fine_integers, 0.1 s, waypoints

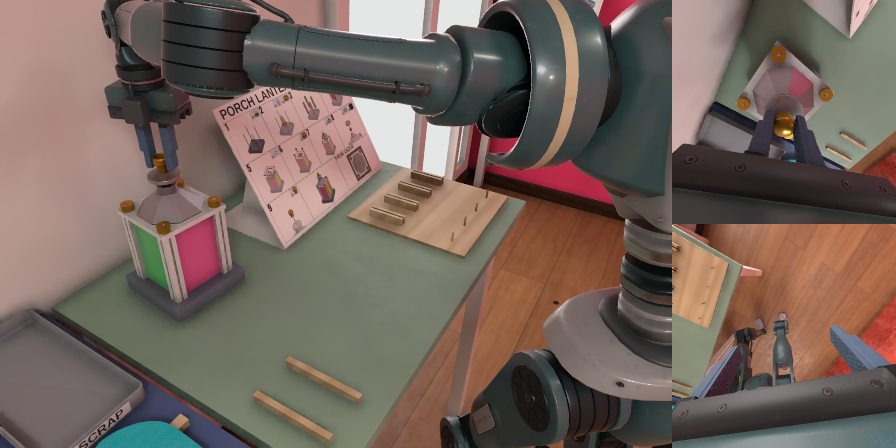R 357 -215 371, 0 0 -100, 0 -100 0, 110. L 309 657 246, 0 0 -100, -38 -93 0, 25. Base. Camera -458 493 614, 82 -12 -55, -15 -99 0
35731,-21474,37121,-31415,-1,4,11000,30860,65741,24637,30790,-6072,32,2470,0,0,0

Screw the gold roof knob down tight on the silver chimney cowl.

35682,-21463,37186,-31415,1,0,11000,30851,65718,24695,29063,-11834,22,1871,-2,6,-1
